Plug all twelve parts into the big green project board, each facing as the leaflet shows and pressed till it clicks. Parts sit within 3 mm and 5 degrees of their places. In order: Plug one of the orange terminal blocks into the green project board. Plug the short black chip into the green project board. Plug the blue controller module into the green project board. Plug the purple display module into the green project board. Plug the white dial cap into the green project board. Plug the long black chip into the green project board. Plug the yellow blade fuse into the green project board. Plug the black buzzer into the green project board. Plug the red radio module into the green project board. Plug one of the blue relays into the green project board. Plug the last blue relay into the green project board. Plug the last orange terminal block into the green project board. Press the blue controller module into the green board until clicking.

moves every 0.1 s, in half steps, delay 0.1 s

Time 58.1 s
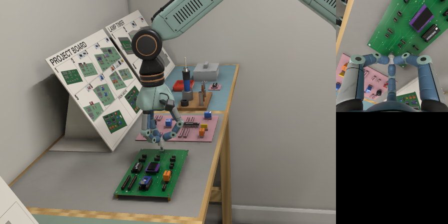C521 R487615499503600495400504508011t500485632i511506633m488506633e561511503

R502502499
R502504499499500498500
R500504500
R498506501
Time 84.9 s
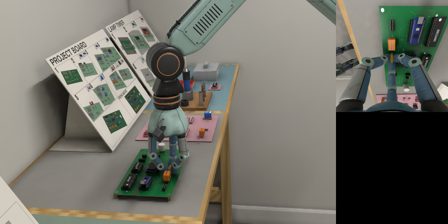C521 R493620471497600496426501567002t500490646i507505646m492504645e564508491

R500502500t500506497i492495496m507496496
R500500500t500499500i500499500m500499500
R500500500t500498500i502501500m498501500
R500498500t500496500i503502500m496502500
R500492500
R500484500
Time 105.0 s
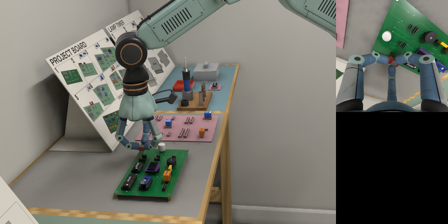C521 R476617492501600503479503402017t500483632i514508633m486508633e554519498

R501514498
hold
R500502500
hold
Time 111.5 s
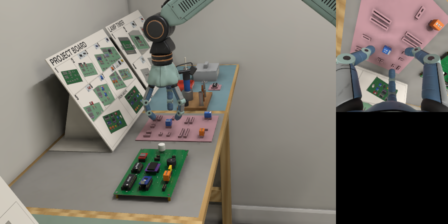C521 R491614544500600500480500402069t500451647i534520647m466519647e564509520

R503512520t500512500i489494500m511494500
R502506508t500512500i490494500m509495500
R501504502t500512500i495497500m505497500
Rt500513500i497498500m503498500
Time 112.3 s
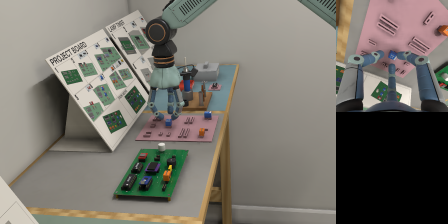C521 R492616547500600501480500402027t500473645i516509645m484509645e563511522

Rt500510497i492495496m508496496
R500504500t500499501i504502501m497502501
R500514500t500498502m494503503
R498522501
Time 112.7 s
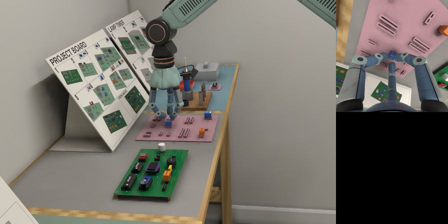C521 R492617547500600501480500402021t500478645i514508644m486508644e563511522

R498522501t500500501
R500518500i501501501m499501500
hold
hold
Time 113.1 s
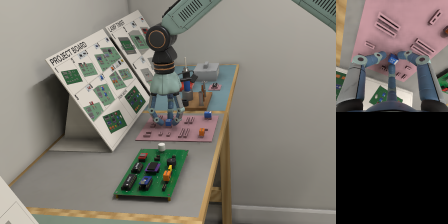C521 R492621548500600500480500402030t500477647i520511646m480511647e562513523

hold
Rt500505500i496497500m504498500
hold
Rt500505500i495497500m504498500
Rt500505500i495498500m504498500
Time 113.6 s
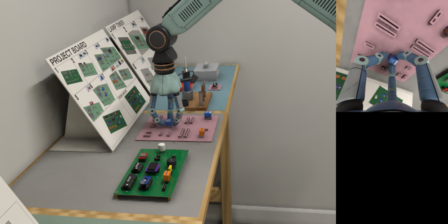C521 R492621548500600501480500402023t500481647i517509647m483510646e562513523

Rt500505500i495498500m504498500
Rt500505500i495497500m504497500
Rt500505500i500500499m500500499
Rt500503498i495497497m505497497
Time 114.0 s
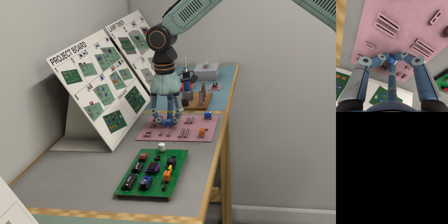C521 R492621548500600501480500402016t500485647i514508648m485509647e562513523

Rt500507496i489494494m510495495
Rt500510494i484491491m515492492
R499498498i485492492
R498490499i485493492
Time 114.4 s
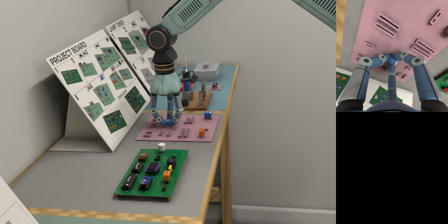C521 R492621548500600501480500402013t500487646i513507646m486508646e562513523

R498480499
R500466500
R500464500
R500478500498502499500
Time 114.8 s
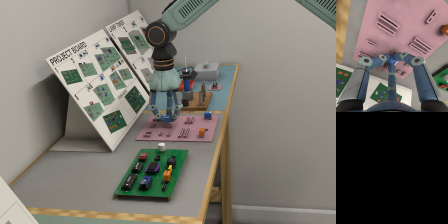C521 R491616547500600501480501402013t500488646i513507646m486507646e564510522

R500494500
R501502502500500500500
hold
hold
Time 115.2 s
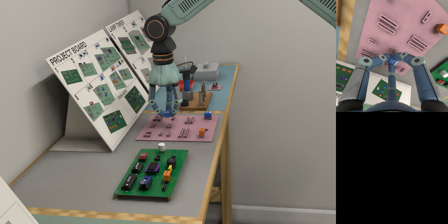C521 R491614547500600500479500402013t500488646i513507646m486507646e564510522

R499492482
R500484463i485494492m515494493
R504484439
R507488419
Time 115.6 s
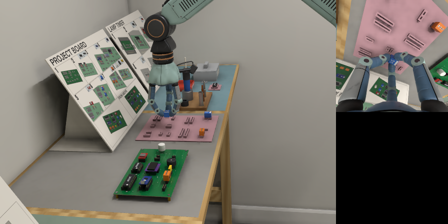C521 R491612542500600500479500402013t500488646i513507646m486508646e565507518

R507494407
R507498398498500501500
R507500398
R505498399
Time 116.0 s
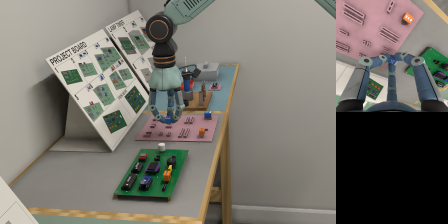C521 R493611521499600500479500402013t500488646i513507646m486508646e568504510

R506500401498500499500
R506502401
R504504412
R504508426498500501500
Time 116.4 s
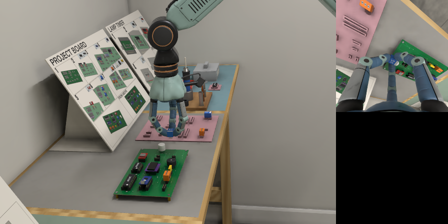C521 R494611502500600499479499402013t500488646i513507646m486508646e568503503

R504512447t500508496i484495492m515495492
R501514466
R501516481
R502518491
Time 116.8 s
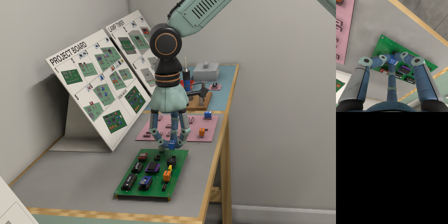C521 R495613490500600499479499402013t500488646i513507646m486508646e568503499

R501514498
hold
R500502500
hold
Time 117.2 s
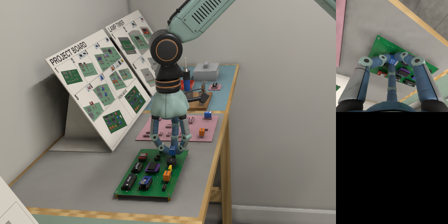C521 R495616489500600499479499402013t500488646i513507646m486508646e567504498

hold
hold
R500500500499500502500
R500500500497502505500
R500502500
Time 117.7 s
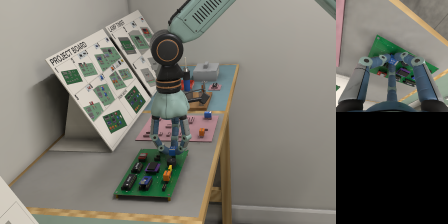C521 R495616489499600498479498402013t500488646i513507646m486508646e567504498

R500506500
hold
R500504500
hold
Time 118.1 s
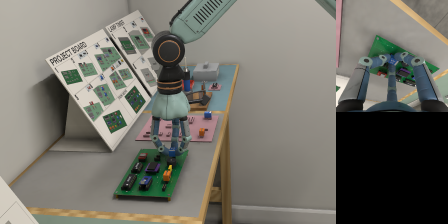C521 R495617489498600497478497402012t500488646i513507646m486508646e567504498

hold
Rt500507497i484496492
hold
hold
R500508500
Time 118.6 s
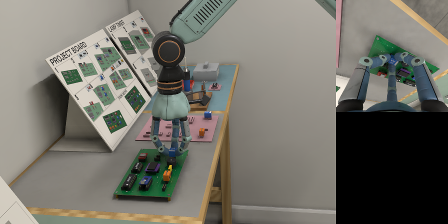C521 R495617489498600497478497402013t500488646i513508646m486508646e567504498

R500514500499498498500
R500518500
R500522500
R500522500
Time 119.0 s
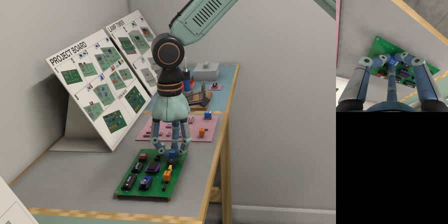C521 R495618489498600497479497402012t500488646i513508646m486508646e566505498

hold
R500510500
R500504500t500508496i487492493m513492493
R500502500
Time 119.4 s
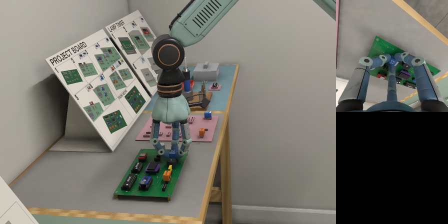C521 R495619489498600497479497402012t500489645i513508646m486508646e566505498

hold
R500504500
hold
Rt500506497i489494495m511495495
R500502500t500502499i496498499m504498499
R500500500500502500500t500499500i501501500m499500500
Rt500497500i502501500m498501500
R500500500
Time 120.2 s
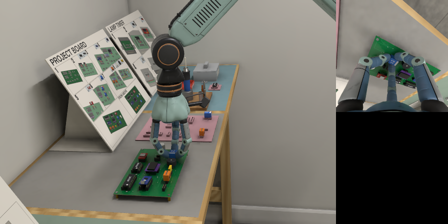C521 R495619489498600497479497402015t500487646i514508646m485508646e566505498

R500492500
R500484500
R500476500
R503474503
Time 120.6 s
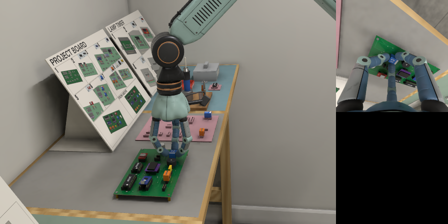C521 R495617489498600497478497402018t500485646i515508646m484509646e567504499

R509480516500496500500t500498500m501500500
R515490533500490500500t500497501i501501500
R524494558502486499500t500497501
R529498575502482499500m500501501
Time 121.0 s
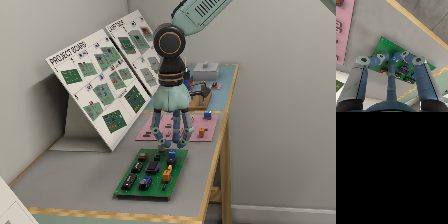C521 R497613494498600497483497401019t500483646i515509646m484509646e571500502

R533498590501480498500
R536500598501478498500t500499500
R539500601502476499500
R539500601502476499500
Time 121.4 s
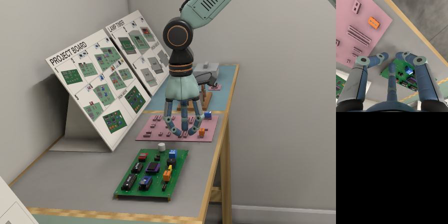C521 R505613514499600497499497400021t500482646i516509646m484510647e575497509

R541500603504476499500
R541500601504478499500
R540500597502478499500
R539500595502478499500
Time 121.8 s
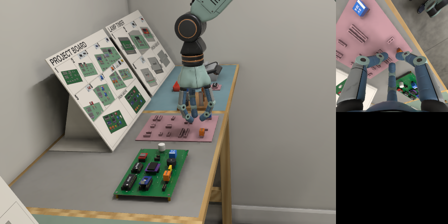C521 R513612533500600499514499401021t500481646i516509646m484510647e578496515

R534502586504480499500
R528506571504484499500
R521512552502490499500
R516514535
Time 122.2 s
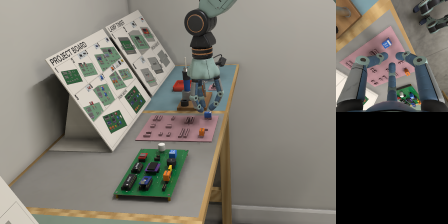C521 R521613553500600500530500404021t500481646i516509646m484510647e580496522

R510512520
R505508509
R501504504
R499502502
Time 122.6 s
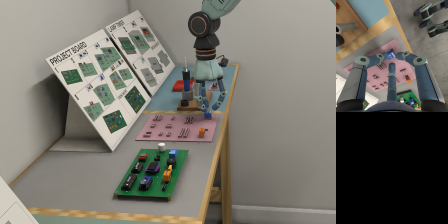C521 R523616557500600500530500405021t500481646i516509646m484510647e580497524

hold
hold
hold
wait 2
R500508500
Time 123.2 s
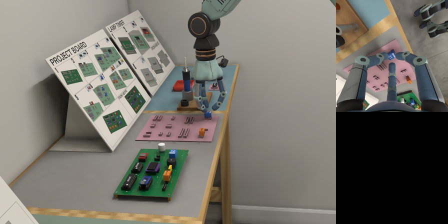C521 R522616557500600500530500405021t500481646i516509646m484510647e580497524

R499520498
R498524499
R498522501
R501514502
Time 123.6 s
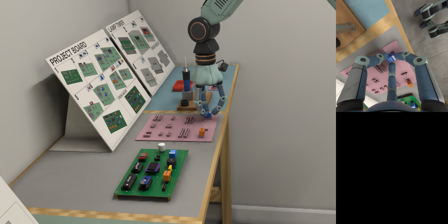C521 R522620557500600500530500405021t500481646i516509646m484510647e578498525

hold
hold
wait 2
Rt500505500i496498500m505497499
hold
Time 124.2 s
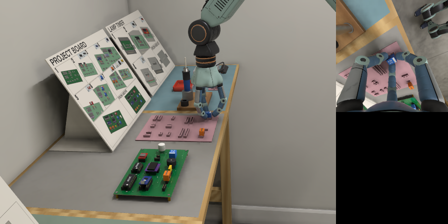C521 R522621557500600500530500405020t500482646i516509646m485509647e577499525

Rt500505500i496498500m505497500
Rt500502499i498499499m503498499
Rt500506497i493496496m508495496
Rt500510495i488493493m513492492
R499498498t500511494i487492492m514491491
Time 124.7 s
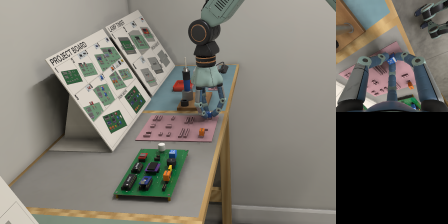C521 R522621557500600500530500405016t500484647i513508646m487509647e577499525

R499490498
R499478498i488494493
R500464500t500509496i490495495m510492494
R500466500t500507497i492496496m508493495
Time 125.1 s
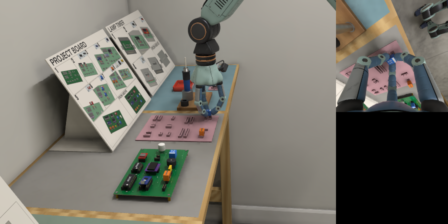C521 R522618557500600500530500405014t500485646i513507646m487508646e579497524

R500482500
hold
Ri493496497
hold
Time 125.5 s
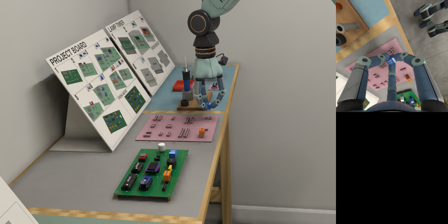C521 R522614557500600500530500405015t500484646i513507646m487508647e580496523

R495496491500504500500
R487486477500516500500
R477482456500528500500
R468488438500540500500
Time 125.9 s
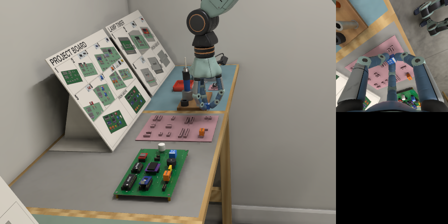C521 R521613555500600500525500403015t500484646i513507646m487508647e580496522

R461494428500550500500t500508496i492496495m510493494
R458500423501556502500t500509496i490495495m511492494
R455502419501558502500t500510495i489494494m512491492
R454502415500560500500t500511495m513491492
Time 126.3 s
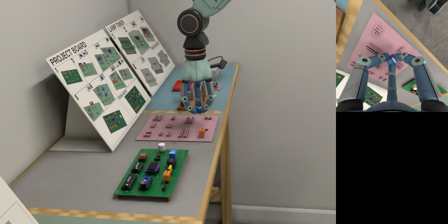C521 R512611538499600501484501401014t500484646i512507646m487508646e577496515

R452502412500560500500
R452502412501560502500
R454500415501560502500
R454498417499560502500
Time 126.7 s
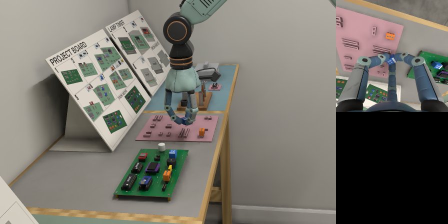C521 R501612519500600502443502418014t500485646i512507645m487508646e572500508

R454498417499560502500
R452498418500560500500
R453502422500556500500
R462506432500550500500
